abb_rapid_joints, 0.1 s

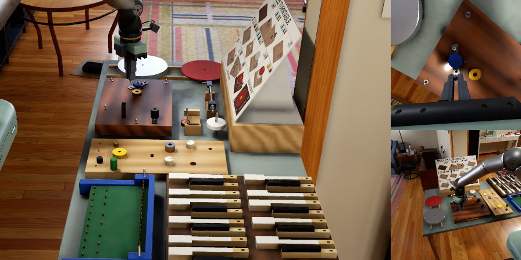R joints -52 43 -8 89 7 49 2, 437 420 854, -1 -1 -100, 63 -78 0, 7. Torso joints 485. Base. Camera 542 -1275 1673, 5 86 -51, 100 -4 5
MoveAbsJ [-51.9,43.0,-7.9,89.0,7.2,49.0,2.2], vmax, fine, tool0;
g_MoveTo 6.7;
Set_torso [484.6];
Set_base [0.0,0.0,0.0];

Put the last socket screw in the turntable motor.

MoveAbsJ [-52.9,43.6,-9.3,89.4,8.9,47.8,0.9], vmax, fine, tool0;
g_MoveTo 0.0;
